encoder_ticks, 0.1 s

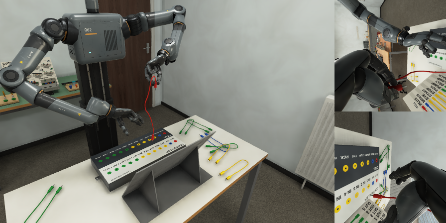R joints 24 54 -71 100 -68 11 45, 434 -13 204, 68 31 -67, -41 91 0, 96, tips 17 -13 121, 29 106 123, 6 107 124, -13 40 66. L joints 80 93 -108 131 -12 14 21, 469 97 439, 67 -32 -67, 43 90 0, 5, tips 17 -35 124, 24 -57 125, 6 -55 126, -14 -42 57. Torso joints 903. Base. Camera 1216 -447 763, -68 57 -46, 63 77 2
2326,2659,1245,3186,1277,2175,2564,96,17,-13,121,29,106,123,6,107,124,-13,40,66,2960,3110,824,3537,1912,2209,2292,5,17,-35,124,24,-57,125,6,-55,126,-14,-42,57,903,0,0,2048

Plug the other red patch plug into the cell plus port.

2328,2646,1242,3174,1275,2173,2563,93,17,-1,123,29,102,124,6,102,124,-13,41,66,2959,3111,824,3537,1912,2209,2291,0,18,-46,120,24,-52,123,6,-49,123,-13,-42,58,903,0,0,2048
